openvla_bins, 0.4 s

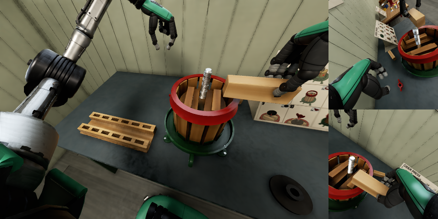R 240 -55 239, -1 64 77, 26 -74 62, 28, tips 16 24 124, 22 67 126, 4 67 125, -12 67 122, -28 63 109. L 0 -247 432, 8 67 74, -100 8 4, 26, tips 14 -22 124, 24 -62 125, 7 -62 125, -10 -42 56, -21 -41 51. Base. Camera 470, -9 -67 -73

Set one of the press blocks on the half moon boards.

75 122 144 128 128 128 35 128 128 128 128 128 128 128 128 128 128 128 128 128 128 128 128 128 128 128 128 128 69 128 128 128 128 128 128 128 128 128 128 128 128 128 128 128 128 128 128
